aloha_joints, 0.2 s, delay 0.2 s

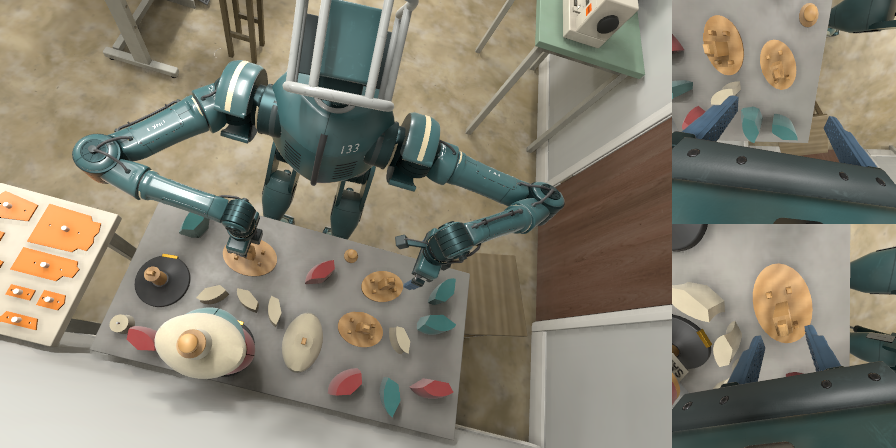R joints 91 44 -98 132 -95 84 -1, 315 -134 880, 0 0 -100, -100 1 0, 52. L joints 99 85 -80 138 105 -102 -46, 281 309 993, 0 0 -100, -98 19 0, 110. Torso joints 346. Base. Camera 567 34 1835, -37 5 -93, -23 96 15
[1.735, 1.480, -1.398, 2.407, 1.831, -1.784, -0.806, 1.00, 1.586, 0.771, -1.718, 2.306, -1.651, 1.464, -0.020, 0.47, 0.346, 0.000, 0.000, 0.000]

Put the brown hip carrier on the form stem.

[1.736, 1.480, -1.398, 2.407, 1.832, -1.784, -0.806, 1.00, 1.539, 0.768, -1.752, 2.292, -1.721, 1.435, -0.023, 0.47, 0.346, 0.000, 0.000, 0.000]
